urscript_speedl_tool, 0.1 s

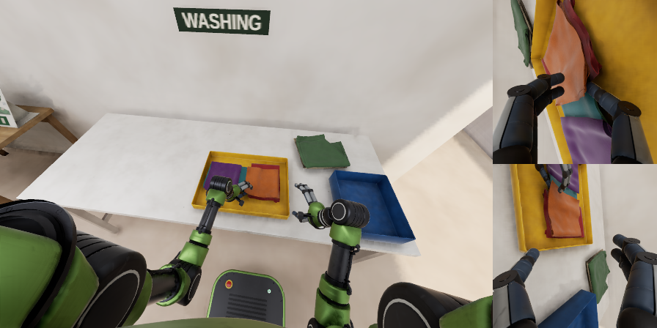R 213 651 315, -34 55 76, 8 -79 60, 111, tips 0 -64 145, 12 64 147, -12 63 146. L 3 802 448, 64 60 48, -48 80 -37, 31, tips 0 25 145, 12 -24 146, -12 -23 147. Base. Head 8 52. Camera 861, 0 79 61, 100 0 0

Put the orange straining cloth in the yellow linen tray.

speedl(in_tool([0.000, 0.000, 0.000, 0.00, 0.00, 0.00]), a=5) # right
rq_move(33) # right
set_thumb([0.000, 0.000, 0.000]) # right
set_index([0.000, 0.000, 0.000]) # right
set_middle([0.000, 0.000, 0.000]) # right
speedl(in_tool([0.002, 0.017, -0.018, 0.00, 0.00, 0.00]), a=5) # left
rq_move(190) # left
set_thumb([0.000, 0.000, 0.000]) # left
set_index([0.000, 0.000, 0.000]) # left
set_middle([0.000, 0.000, 0.000]) # left
set_base([0.000, 0.000, 0.00])
set_head([0.00, 0.00])
